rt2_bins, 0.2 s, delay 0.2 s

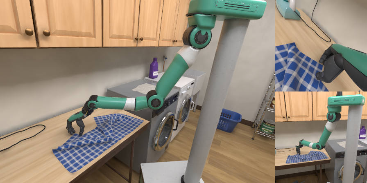R 747 -88 764, 0 1 -100, 93 -37 -1, 39, tips 21 28 153, 30 88 154, 6 88 155. Camera 517 780 1393, -17 -92 -35, -99 15 8

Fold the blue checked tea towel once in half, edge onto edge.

0 128 129 127 128 128 128 172 128 129 128 128 128 128 128 128 128
